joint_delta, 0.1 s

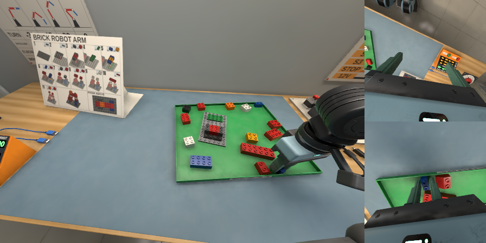R joints 129 74 -85 138 95 -94 59, 373 -302 23, 1 0 -100, -9 100 0, 23. L joints 50 136 21 109 -35 101 -151, 334 350 319, 0 0 -100, 0 100 0, 110. Torso joints 243. Base. Head -5 45. Camera 244 -7 363, 70 -6 -71, -9 -100 0

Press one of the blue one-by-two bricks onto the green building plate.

R500500500500500500500477 B500500500
